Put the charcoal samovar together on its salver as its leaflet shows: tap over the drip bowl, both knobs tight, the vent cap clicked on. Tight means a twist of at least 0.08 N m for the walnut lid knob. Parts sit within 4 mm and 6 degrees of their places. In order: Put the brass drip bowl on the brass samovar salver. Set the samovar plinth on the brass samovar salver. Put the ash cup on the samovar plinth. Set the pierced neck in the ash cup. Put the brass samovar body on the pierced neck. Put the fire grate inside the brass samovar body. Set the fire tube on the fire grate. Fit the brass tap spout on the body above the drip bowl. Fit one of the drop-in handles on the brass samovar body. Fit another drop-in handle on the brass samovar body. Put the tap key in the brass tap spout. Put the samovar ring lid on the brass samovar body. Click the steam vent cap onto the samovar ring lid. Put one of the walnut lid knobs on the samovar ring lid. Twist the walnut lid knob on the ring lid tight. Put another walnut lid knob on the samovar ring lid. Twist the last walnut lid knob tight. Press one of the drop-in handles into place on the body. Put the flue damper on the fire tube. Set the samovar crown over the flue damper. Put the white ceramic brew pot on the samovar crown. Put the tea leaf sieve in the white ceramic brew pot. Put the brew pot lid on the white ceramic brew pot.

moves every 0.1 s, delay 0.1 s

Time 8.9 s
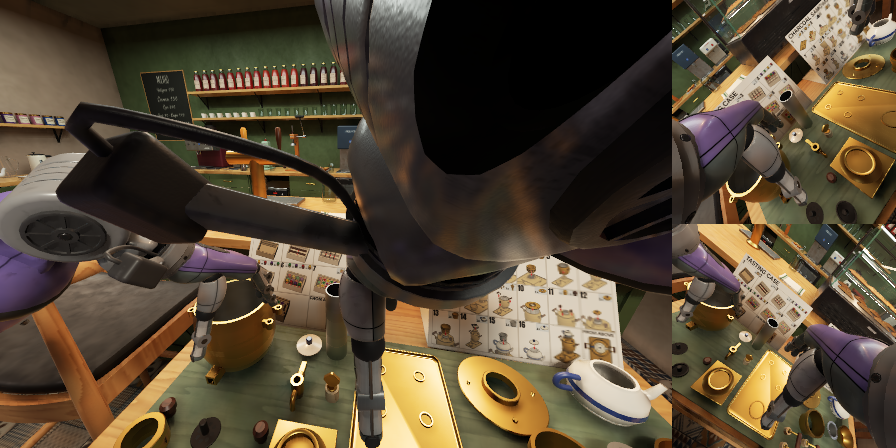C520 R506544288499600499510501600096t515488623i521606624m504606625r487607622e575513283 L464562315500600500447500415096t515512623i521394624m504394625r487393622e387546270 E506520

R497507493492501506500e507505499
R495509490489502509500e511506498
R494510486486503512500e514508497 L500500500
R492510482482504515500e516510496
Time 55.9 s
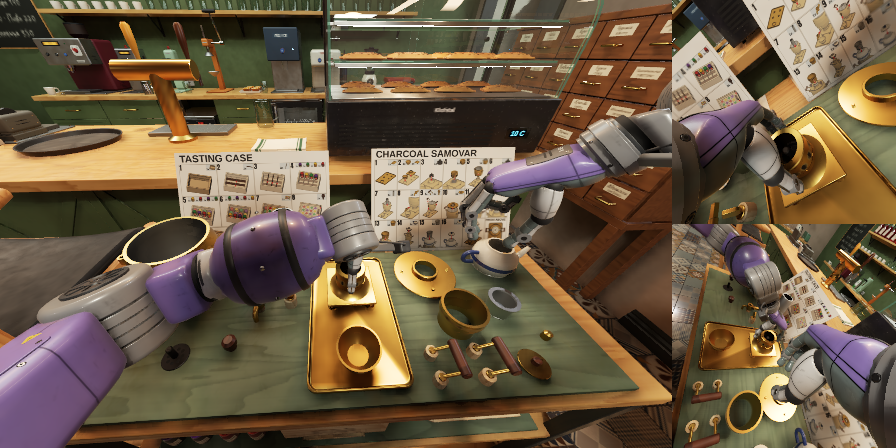C537 R558555315500600500415500553031t515524624i524570625m506570625r490540567e623532250 L506599336501600498505498400080t515501624i524405625m506406625r490459562e436561286 E492537

L500486500
L500480500i500501500r500500502
L500479500r500500501
L500484500t500499500
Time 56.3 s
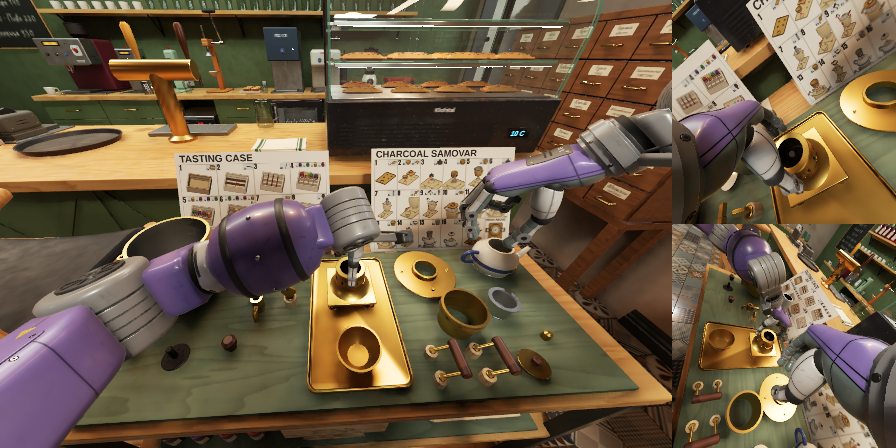C537 R558555315500600500415500553031t515524624i524570625m506570625r490540567e623532250 L506592336501600498505498400080t515501624i524406625m506406625r490460566e437558287 E492537

L500491500e500492503
hold
hold
hold
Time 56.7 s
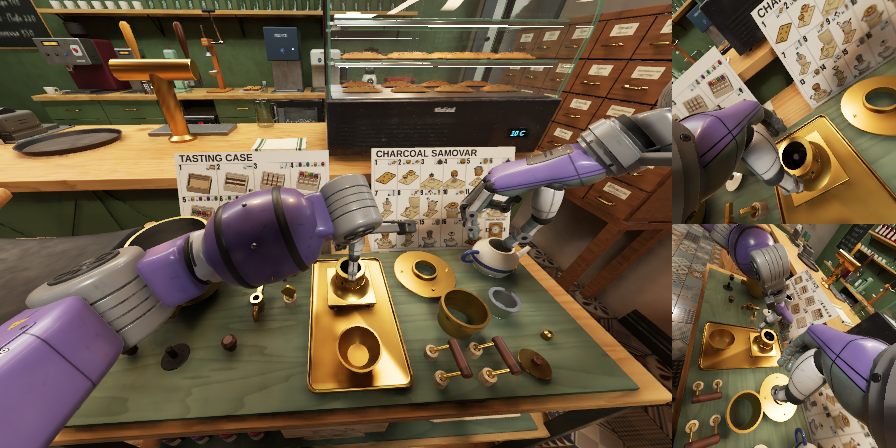C537 R558555315500600500415500553031t515524624i524570625m506570625r490540567e623532250 L506590336501600498505498400079t515500624i524406625m506406625r490460566e437556288 E492537

L499487501t500495500i500507500m500506500
L498472501500501500500t500489500i500512500m500511500
L493458500500503501500t500489500i500513500m500512500e496475505
R497500500 L486453499500506503500t500489500i500513500m500512500e488461505
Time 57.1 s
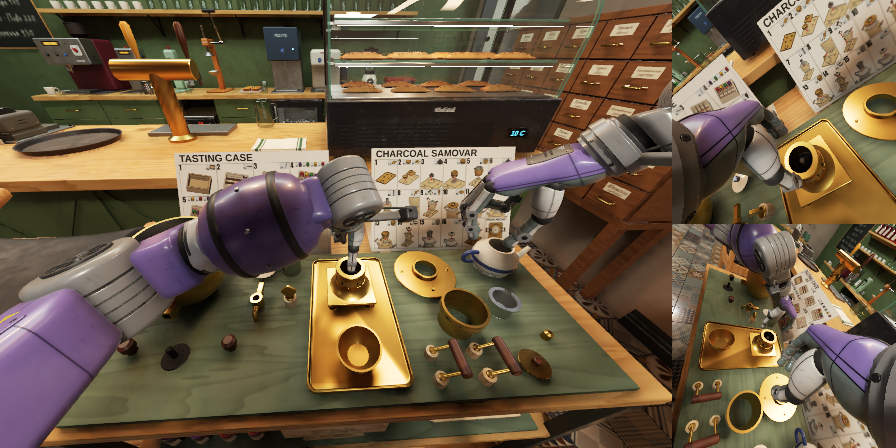C537 R558555315500600500415500553031t515524624i524570625m506570625r490540567e623532250 L505580336501600498503498400059t515491625i524417625m506416625r490460566e436551289 E492537

R486501502502498499500 L475452500500510505500t500490500i500512500m500512500e478460501
R472501504504496497500 L464457500500515506500t500490500i500505500m500511500e470469495
R458502507505494496500e487504534 L455470500500518507500t500491500i500505500m500505500e461482488
R448502509507493496500 L449481500501521509500t500497500m500503500e455490482
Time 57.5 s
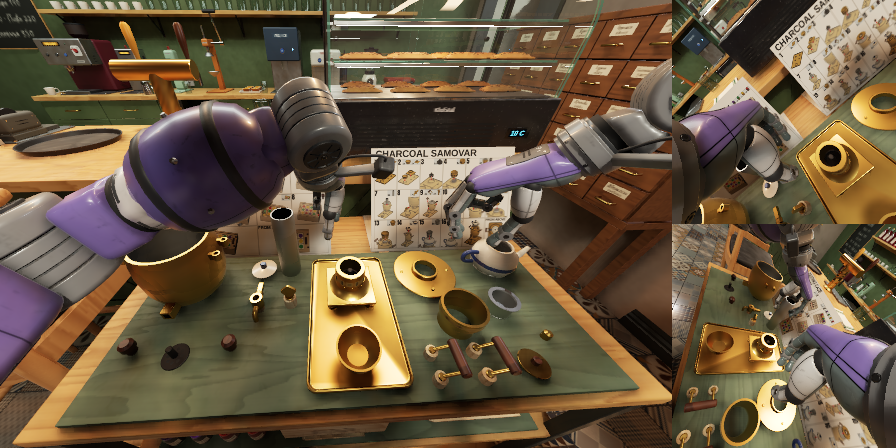C537 R548556317503600504413500549031t515524624i524570625m506570625r490540567e620534259 L491563336492600500484498401036t515479625i524427625m506429625r490460566e423538287 E492537

R443502509508492496500 L445492500503522509500t500497500e452497476
R442503508508492497500 L444499499504523509500t500494498i499503499m500504499r500500499e453507472
R442503508508492497500 L444504499504523509500t500498500i500501500m500501500r500500501
R442503509508492497500 L444506499504523509500t500495499i499503500m500502500r500500499
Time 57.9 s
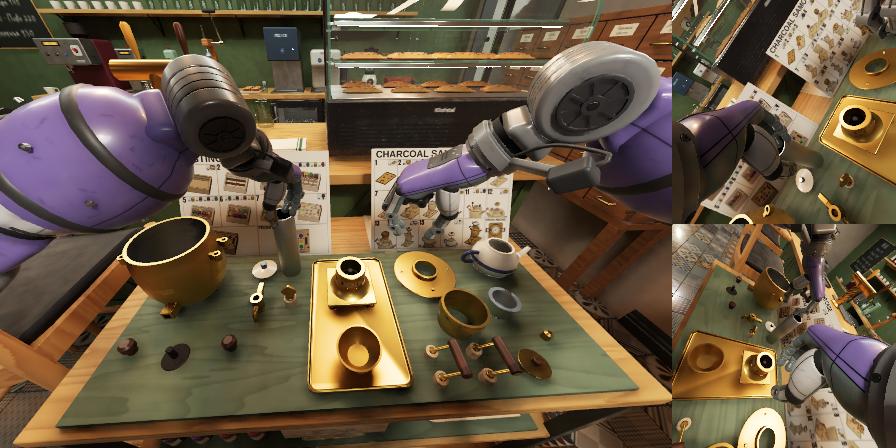C537 R524557321507598516408500538031t515524624i524570625m506570625r490540567e607535279 L468561336480598509453499412028t515474624i524431625m506431625r490460566e404539276 E492537

R442502509508492497500 L443506499505523508500t500502501i500499501m500499501r500500501
R442503509509492498500 L442507498506523508500
R443503509509492498500 L442507498507523507500
R443503509509492498500e453497528 L442506498508524506500
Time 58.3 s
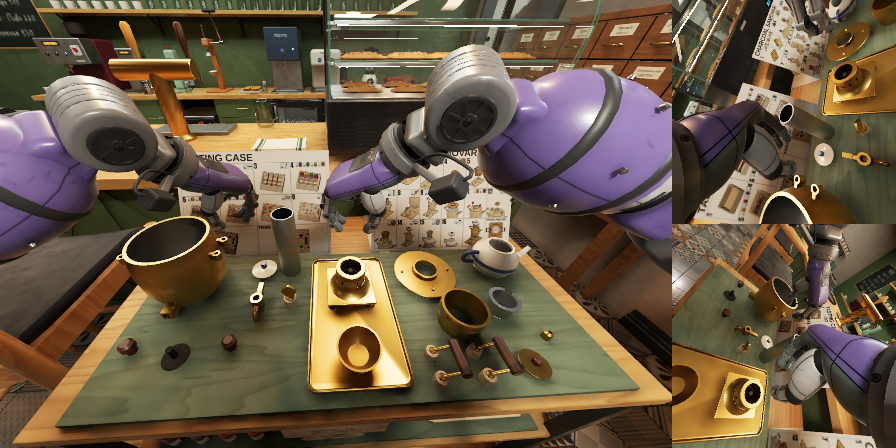C537 R501558325508596528404500528031t515524624i524570625m506570625r490540567e589536294 L444563336475594525427499431030t515476625i524430626m506431626r490460566e389542259 E492537

R442503509509492498500 L441506498508524506500
R443503509509492499500 L442507498508523505500
R443503509509492499500 L442507499509523505500
R443503509509492499500 L441507499510523504500
